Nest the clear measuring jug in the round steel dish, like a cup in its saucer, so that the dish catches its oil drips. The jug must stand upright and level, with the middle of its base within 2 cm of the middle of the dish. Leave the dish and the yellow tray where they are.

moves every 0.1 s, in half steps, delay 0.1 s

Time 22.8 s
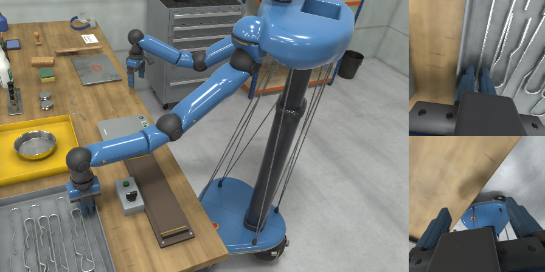C538 R442731638500600500535500594094e519696640 L428744443500600500410500456012e491686491

R500504500 L500504500
R500502500 L500502500
R502504499e500506500 L500504500e501510502
hold
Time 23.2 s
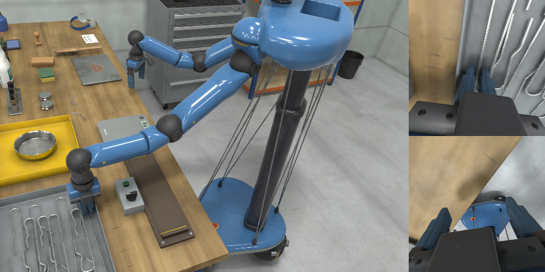C538 R442733638500600500535500594094e519697640 L428745443500600500410500456012e492687491

R500498500e500496500 L500500500e500496500
hold
hold
hold
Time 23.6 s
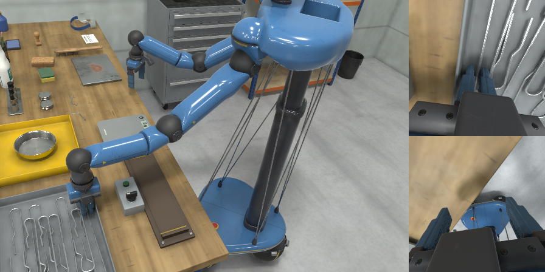C538 R442733638500600500535500594094e519697640 L428745442500600500410500456012e491687491

hold
L500500500500500500488
hold
hold
hold
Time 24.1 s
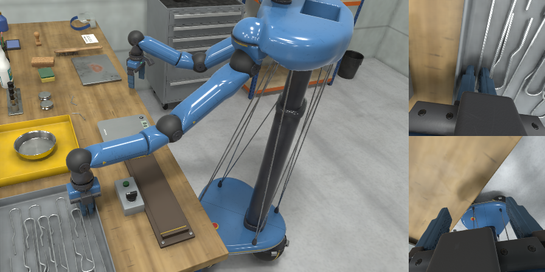C538 R443733638500600500535500594094e519697640 L428745443500600500410500456010e491687491

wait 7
L502498499
L500496500
L500494500
L500492500
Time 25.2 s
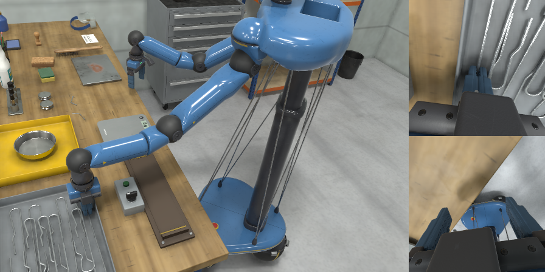C538 R442733638500600500535500594094e519697640 L428745442500600500410500456004e491687491

L502492499
L502492499
L501492502
hold
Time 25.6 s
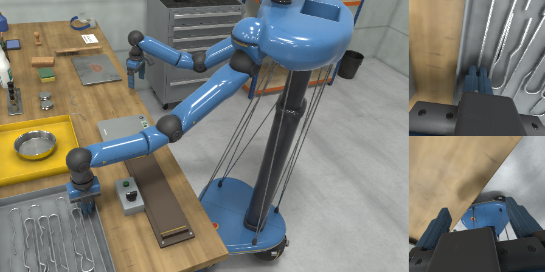C538 R442733638500600500535500594094e519697640 L428744442500600501410500456004e492687491

L500494500
hold
hold
hold
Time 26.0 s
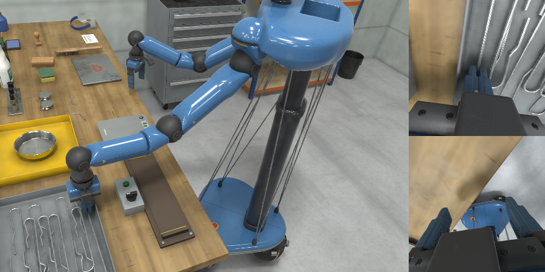C538 R442733638500600500535500594094e519697640 L428743443500600501410500456004e491687491

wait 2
L503498501
L505498502
L505498502497498499500
L505496502
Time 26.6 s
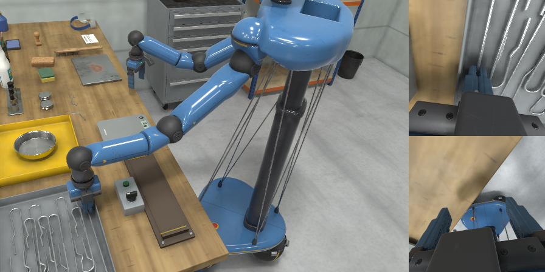C538 R442733638500600500535500594094e519697640 L429743443500600500410500456004e492688491

L505496502
L507498502
L507498502
L505496502498498501500
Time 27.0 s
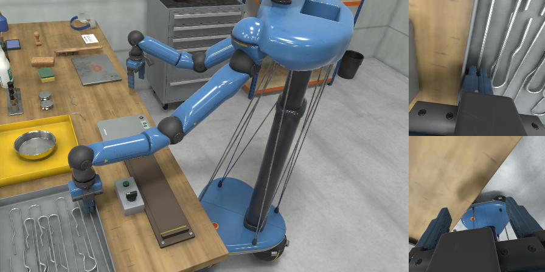C538 R442733638500600500535500594094e519697640 L430743443500600500411500455004e493690492

L505494502
L503494501
L501494502
L500492500
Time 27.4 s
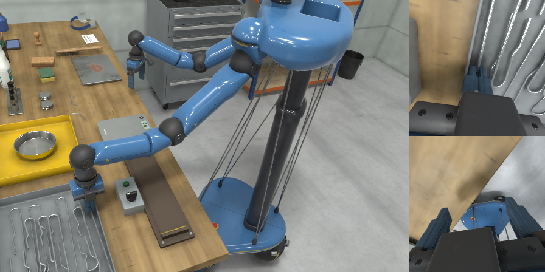C538 R442733638500600500535500594094e519697640 L430742444500600500411500455004e493691493

L502492499
L502490499
L503492501
L501492502
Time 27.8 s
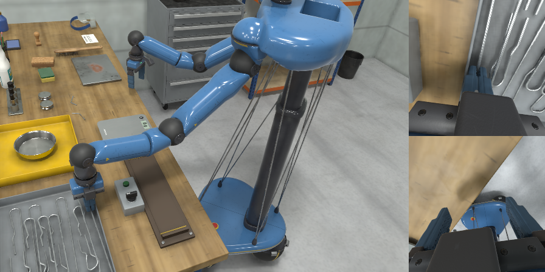C538 R442733638500600500535500594094e519697640 L431740444500600500411500455004e493691493

hold
L500496500
hold
hold
hold
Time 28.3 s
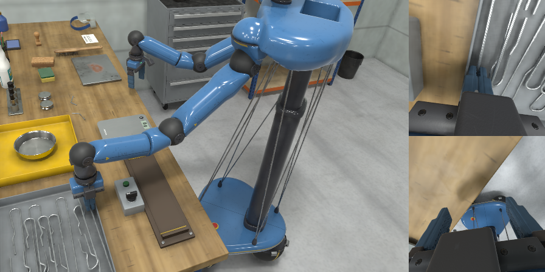C538 R442733638500600500535500594094e519697640 L431740444500600500411500455004e493691493

L500500500
L497504499
L497506499
L497508499
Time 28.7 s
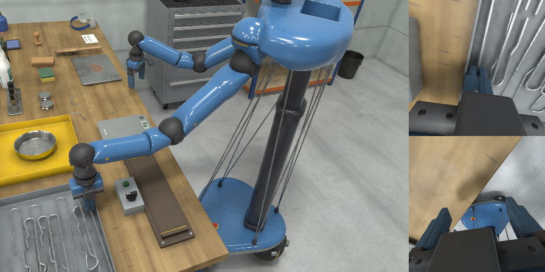C538 R442733638500600500535500594094e519697640 L430741444500600500411500455004e493691492

L497508497
L497506499
L499504498
L500506500
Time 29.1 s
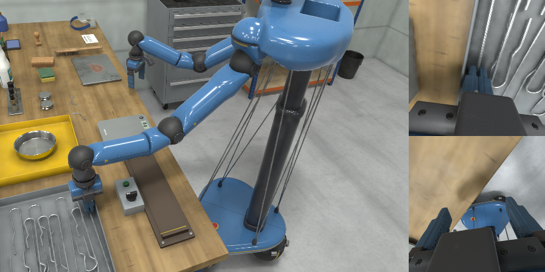C538 R442733638500600500535500594094e519697640 L430743443500600500411500455004e493690492

L500506500
L500506500500500500515
L500502500500500500507
hold
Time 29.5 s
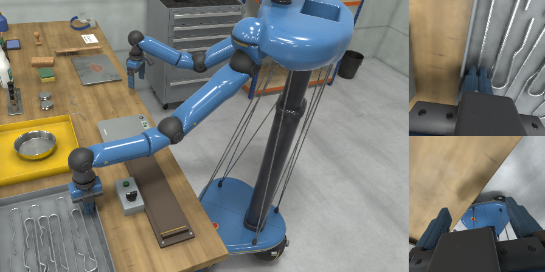C538 R442733638500600500535500594094e519697640 L429745443500600500411500455005e493690492

hold
hold
hold
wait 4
L502492499
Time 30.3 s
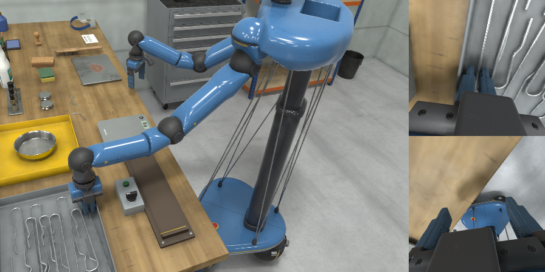C538 R442733638500600500535500594094e519697640 L429745443500600500411500455011e493690492

L502486499
L500484496
L497484488
L496488478500502500500
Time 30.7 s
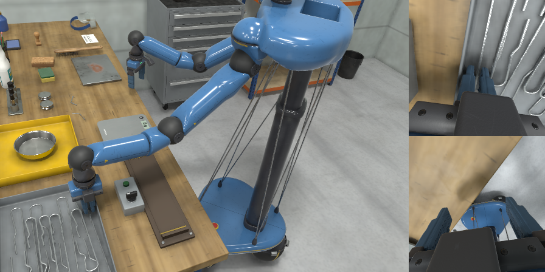C538 R442733638500600500535500594094e519697640 L429742443500600500411500455011e492689492

L497494471
L496498467500502500500
L495500470
L496500480500502500500
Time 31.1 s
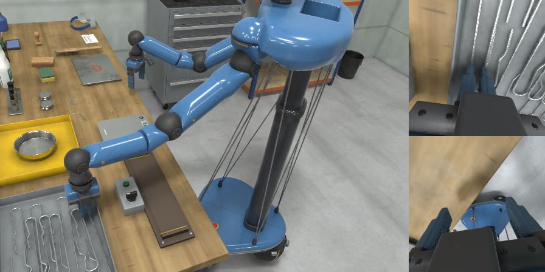C538 R442733638500600500535500594094e519697640 L428741437500600500410500456011e490681488

L498502490
hold
hold
hold
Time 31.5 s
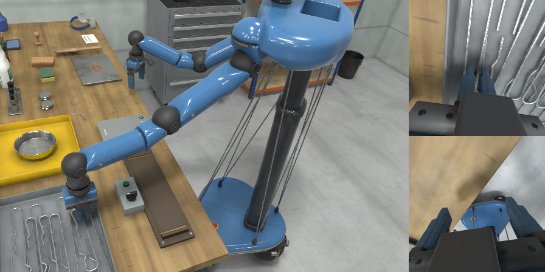C538 R442733638500600500535500594094e519697640 L428741434500600500410500457011e489674485

hold
L500502500
L499504498
L497504499
L497506499
